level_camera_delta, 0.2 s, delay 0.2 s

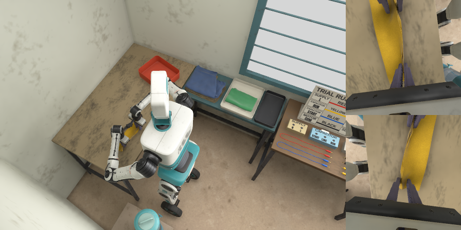R -341 1781 974, -7 100 4, -82 -8 57, 24. L -443 1781 826, -3 100 2, 82 4 -57, 6. Base. Camera 2596, -4 85 52, 100 4 0

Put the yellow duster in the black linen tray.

R499502502500500500496 L500501500500500500501
